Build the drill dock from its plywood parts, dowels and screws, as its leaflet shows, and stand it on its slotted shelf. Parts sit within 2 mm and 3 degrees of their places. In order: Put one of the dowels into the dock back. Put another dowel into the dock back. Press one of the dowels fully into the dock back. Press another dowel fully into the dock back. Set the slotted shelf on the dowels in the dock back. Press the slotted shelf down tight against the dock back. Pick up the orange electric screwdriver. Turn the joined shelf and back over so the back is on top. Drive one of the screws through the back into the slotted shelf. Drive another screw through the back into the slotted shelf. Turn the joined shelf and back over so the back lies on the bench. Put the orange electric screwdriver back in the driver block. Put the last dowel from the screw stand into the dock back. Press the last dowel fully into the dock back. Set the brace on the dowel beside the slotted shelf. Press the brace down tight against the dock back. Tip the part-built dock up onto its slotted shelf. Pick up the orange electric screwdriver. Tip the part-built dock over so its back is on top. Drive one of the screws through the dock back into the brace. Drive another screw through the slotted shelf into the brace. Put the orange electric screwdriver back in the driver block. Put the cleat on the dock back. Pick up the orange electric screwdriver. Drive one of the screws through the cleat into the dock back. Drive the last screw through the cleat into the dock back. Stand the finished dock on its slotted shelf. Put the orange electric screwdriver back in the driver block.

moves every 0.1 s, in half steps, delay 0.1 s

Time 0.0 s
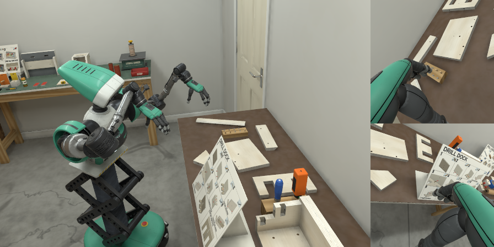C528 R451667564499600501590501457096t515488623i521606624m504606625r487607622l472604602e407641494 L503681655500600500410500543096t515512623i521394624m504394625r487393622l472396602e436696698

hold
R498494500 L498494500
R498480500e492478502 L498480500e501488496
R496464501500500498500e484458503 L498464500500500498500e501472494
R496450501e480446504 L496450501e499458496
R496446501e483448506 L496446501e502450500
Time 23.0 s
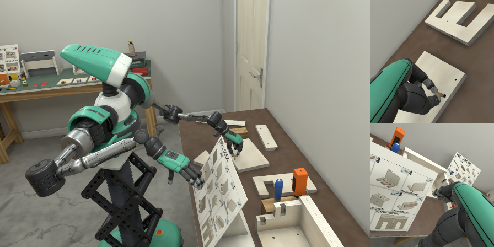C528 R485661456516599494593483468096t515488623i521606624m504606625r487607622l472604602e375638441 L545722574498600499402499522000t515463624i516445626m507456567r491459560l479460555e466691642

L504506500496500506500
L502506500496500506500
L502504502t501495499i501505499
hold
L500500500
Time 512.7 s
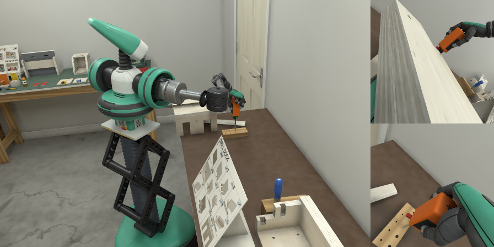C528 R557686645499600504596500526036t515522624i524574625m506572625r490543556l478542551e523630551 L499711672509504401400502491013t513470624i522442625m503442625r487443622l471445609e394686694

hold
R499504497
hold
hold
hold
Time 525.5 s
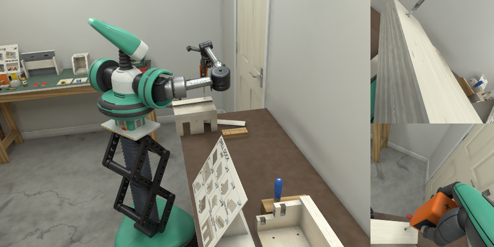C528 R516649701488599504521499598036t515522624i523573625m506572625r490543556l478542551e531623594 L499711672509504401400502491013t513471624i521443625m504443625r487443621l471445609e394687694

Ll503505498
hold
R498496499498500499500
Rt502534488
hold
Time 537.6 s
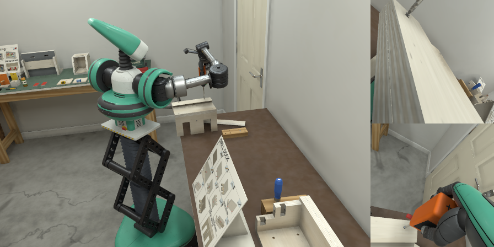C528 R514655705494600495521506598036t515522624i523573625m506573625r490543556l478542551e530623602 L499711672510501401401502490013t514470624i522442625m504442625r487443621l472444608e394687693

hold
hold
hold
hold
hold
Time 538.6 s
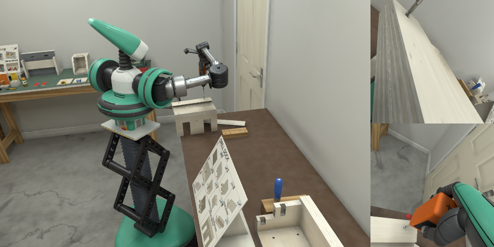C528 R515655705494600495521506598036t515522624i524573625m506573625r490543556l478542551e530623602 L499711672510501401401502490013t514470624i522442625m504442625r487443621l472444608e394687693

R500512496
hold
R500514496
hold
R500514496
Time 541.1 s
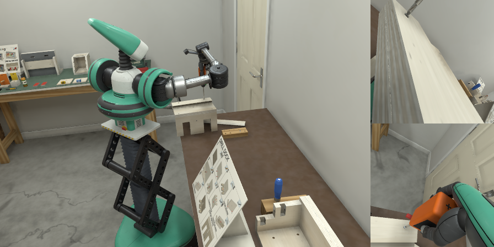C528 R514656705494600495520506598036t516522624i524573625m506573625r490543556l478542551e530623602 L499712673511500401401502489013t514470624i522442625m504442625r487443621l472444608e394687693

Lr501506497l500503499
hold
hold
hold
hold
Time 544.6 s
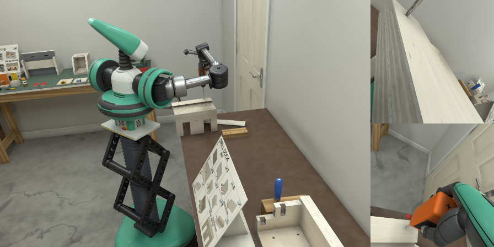C528 R514656705494600495520506598036t515522624i524573625m506573625r490543556l478542551e530623602 L499712673510500401401502490013t514470624i522442625m504442625r487443621l472444609e395687693

hold
hold
hold
hold
hold
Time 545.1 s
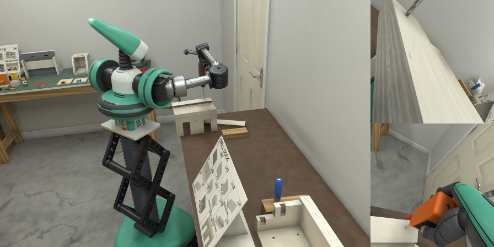C528 R514656705494600495520506598036t515522624i524573625m506573625r490543556l478542551e530623602 L499712672510500401401502490013t514470624i522442625m504442625r487443621l472444609e395687693

hold
hold
hold
hold
R500514496
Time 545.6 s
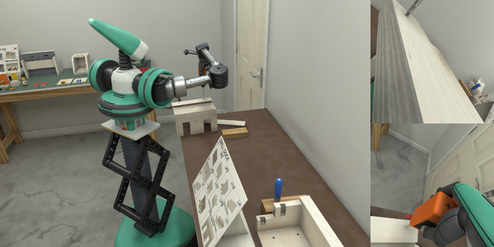C528 R514656705494600495520506598036t515522624i524573625m506573625r490543556l478542551e530623602 L499712672510500401401502490013t514470624i522442625m504442625r487443621l472444609e395687693

hold
hold
hold
hold
R500514496
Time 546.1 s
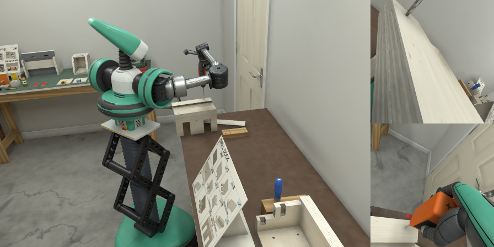C528 R514656705494600495520506598036t515522624i524573625m506573625r490543556l478542551e530623602 L499712672510500401401502490013t514470624i522442625m504442625r487443621l472444609e395687693

hold
hold
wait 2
Lm500511494r500505498l502503499
hold
hold
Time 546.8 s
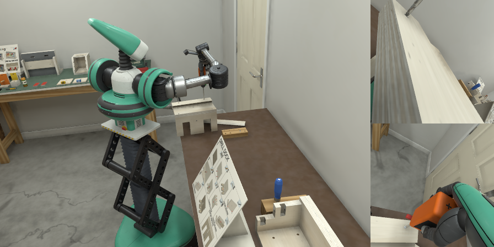C528 R514656705494600495520506598036t515522624i524573625m506573625r490543556l478542551e530623602 L499712673510500401401502490013t514470624i522442625m504442624r487443621l472444609e395687693

R502516496
R502518496497502501500 Lt502464484m502510495l500502500
R502518496
R502518496
R502520496497502501500
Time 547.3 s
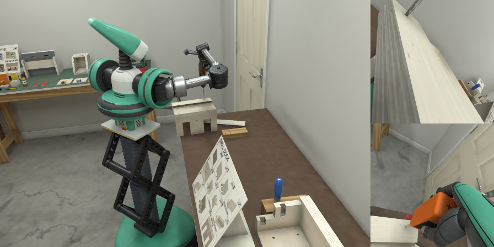C528 R514657706494600494520507598036t514522624i524573625m506574625r490543556l478542551e530624603 L498712673510499401401502490013t514470624i522442625m503442624r487442621l472444609e395687693

Lm501511495l500504499
hold
hold
Rt511534488m499479493
hold
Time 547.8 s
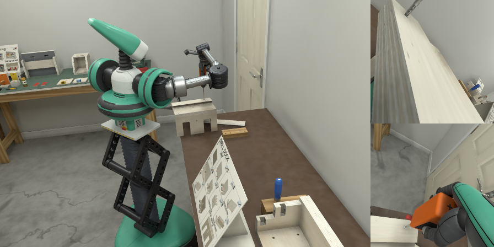C528 R515657706494600494520507598036t513522623i524572625m507574625r490543556l478542551e530624603 L498712673511499401401502489013t514470624i522442625m504442624r487442621l472444609e395687693

hold
hold
Rt512535488m498479493
hold
hold
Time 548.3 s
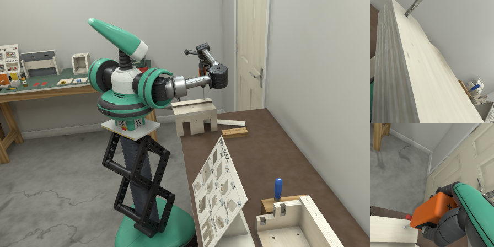C528 R515657706494600494520507598036t514522624i524572625m507574625r490543556l478542551e530624603 L498712673511499401401502489013t514470624i522442625m504442624r487442621l472444609e395687693

hold
hold
hold
hold
R500518496496504500500
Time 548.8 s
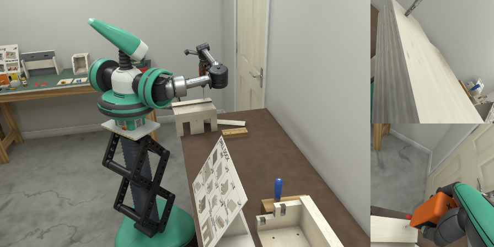C528 R515657706494600494520507598036t515522624i524572625m507574625r490543556l478542551e530624603 L498712673511499401401502489013t514470624i522442625m504442624r487442621l472444609e395687693

R499520497
hold
R502520496
R502520496496504500500
R500520496
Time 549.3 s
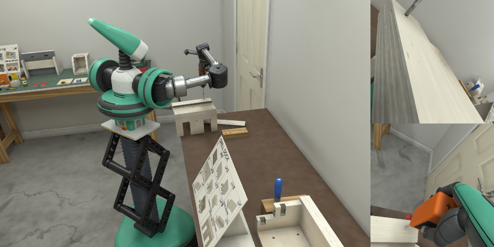C528 R514657707494600493520508598036t515522624i524572625m507574625r490543556l478542551e530624604 L498712673511499401401502489013t514470624i522442625m504442624r487442621l472444609e395687693

R500520496496502498500
hold
Rt511535487i497485496
hold
hold
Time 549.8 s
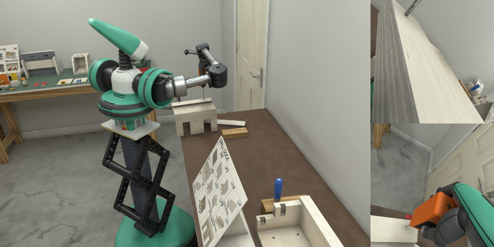C528 R514657707494600492520509598036t515522624i524572625m507574625r490543556l478542551e529623605 L498712673511498401401502489013t514470624i522442625m504442624r487442621l472444609e395687692

R501506494
R500494496
R499484497
R500476500
R499466502500504500500t501535488m499483494e497482507
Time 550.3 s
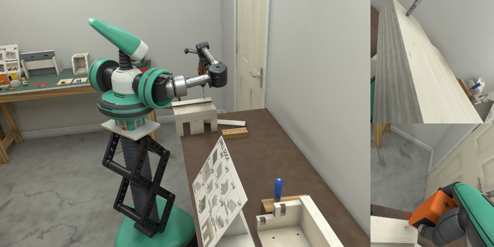C528 R514656707494599491520510597035t523522624i523573625m506571625r490543556l478542551e529622605 L499711672510501400400502490013t513470624i522442625m504442624r487443621l472444609e394687693

R498454504t496534488i500483496m500485494e496474505
R505442498500504500500 Lt502464484l501504499
R513440486503508499500t494533488
R532474459503516499500
R550512433503522499500t494533488
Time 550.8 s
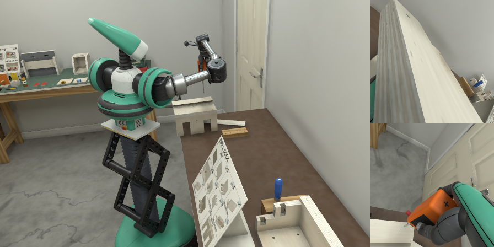C528 R516644706494599491524510597035t525523624i523574625m506571625r490543556l478542551e528617606 L499711672509504400400502491013t513470624i522442625m504442624r487443621l472444609e395686694

R561534420503526499500
R559536419504526500500t495533488m500483493
R556536420504526500500
R557536423503528499500
R557536423503530499500
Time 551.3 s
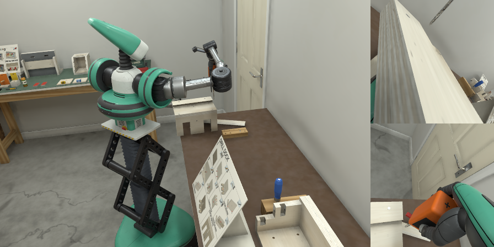C528 R531652687493600497546506589036t519523624i524574625m506573625r490543556l478542551e532622584 L499711672509505401400502491013t513470624i522442625m504442624r487443621l472444609e394686694

R558536421503530499500
R556538420503528499500t499533488i499484496m499480492
R556538420503528499500
R555538422503530499500
R555538424503528499500
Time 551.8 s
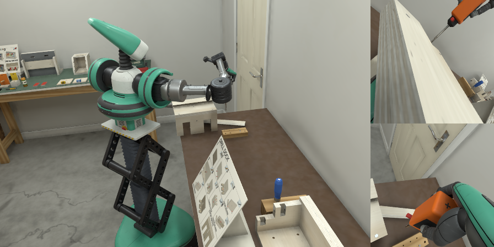C528 R548663666494600502569503573036t517523624i524573625m506573625r490543556l478542551e528626563 L499711672509505401400502491013t513470624i522442625m504442624r487443621l472444609e394686694

R555540424503526499500
R550542428503526499500
R539548443501520498500
R528552458501514498500
R514546478501508498500
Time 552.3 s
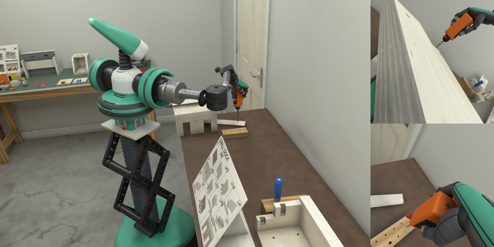C528 R562675648495600505584501554036t516523624i524573625m506573625r490543556l478542551e522628549 L499711672509505401400502491013t513470624i522442625m504442624r487443621l472444609e394686694

R503534493
R498518499
hold
hold
hold
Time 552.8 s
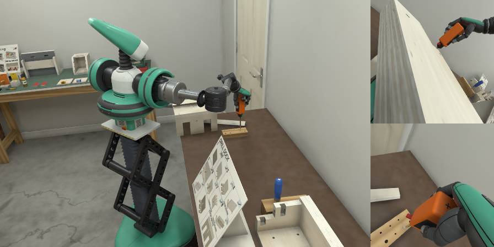C528 R564683645496600506586500551036t516522624i524573625m506573625r490543556l478542551e521628547 L499711672509505401400502491013t513470624i522442625m504442624r487443621l472444609e394686694

hold
hold
R497494501
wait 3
R500504500502500501500
R503512499503500503500
R501510498
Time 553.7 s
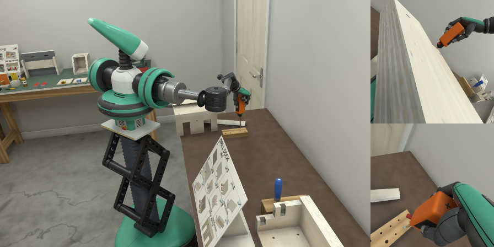C528 R564684645496600506586500551036t516522624i524573625m506573625r490543556l478542551e521628547 L499711672509505401400502491013t513470624i522442625m504442624r487443621l472444609e394686694

R500502500502500501500
hold
hold
R498500499
R499504497
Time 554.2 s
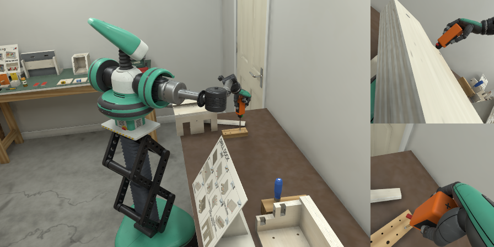C528 R565685645495600507586501551036t516522624i524573625m506573625r490543556l478542551e521629547 L499711672509505401400502491013t513470624i522442625m504442624r487443621l472444609e394686694

R500506500
R500506500
R498506499
hold
hold
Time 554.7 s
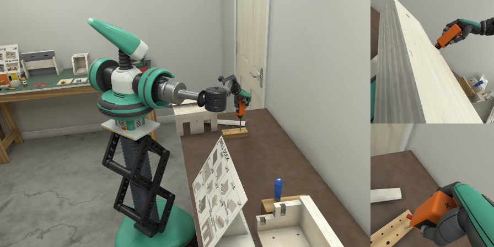C528 R565686645495600508586501551036t515522624i524573625m506573625r490543556l478542551e521629548 L499711672509505401400502491013t513470624i522442625m504442624r487443621l472444609e395686694

hold
R500502500
R498502499 Lm500510496l501505498
hold
hold
